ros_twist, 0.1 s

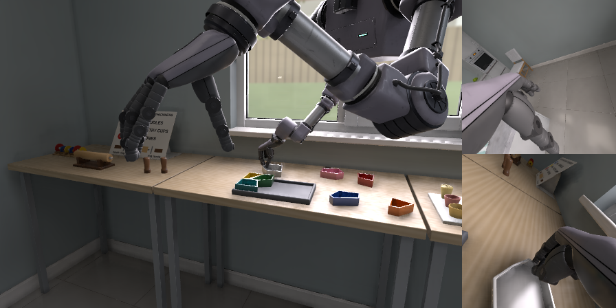R 145 -524 41, 0 0 -100, 54 -84 0, 0, tips 15 38 123, 21 52 125, 5 51 124, -12 41 58, -27 39 53. L 593 425 352, 0 0 -100, -100 0 0, 96, tips 15 12 123, 26 -105 124, 5 -106 125, -16 -106 122, -40 -102 103. Base. Camera 614 804 429, -21 -95 -23, -98 22 -1

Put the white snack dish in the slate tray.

right_twist: {linear: {x: 0.004, y: 0.016, z: 0.081}, angular: {x: -0.01, y: -0.01, z: 0.09}}
right_gripper: {position: 0.000}
right_thumb: {thumb_x: 0.000, thumb_y: 0.000, thumb_z: 0.000}
right_index: {index_x: 0.000, index_y: 0.000, index_z: 0.000}
right_middle: {middle_x: 0.000, middle_y: 0.000, middle_z: 0.000}
right_ring: {ring_x: -0.001, ring_y: 0.009, ring_z: -0.010}
right_little: {little_x: 0.000, little_y: 0.000, little_z: 0.000}
left_twist: {linear: {x: 0.000, y: 0.000, z: 0.000}, angular: {x: 0.00, y: 0.00, z: 0.00}}
left_gripper: {position: 0.096}
left_thumb: {thumb_x: 0.000, thumb_y: 0.000, thumb_z: 0.000}
left_index: {index_x: 0.000, index_y: 0.000, index_z: 0.000}
left_middle: {middle_x: 0.000, middle_y: 0.000, middle_z: 0.000}
left_ring: {ring_x: 0.000, ring_y: 0.000, ring_z: 0.000}
left_little: {little_x: 0.000, little_y: 0.000, little_z: 0.000}
cmd_vel: {linear: {x: 0.000, y: 0.000}, angular: {z: 0.00}}
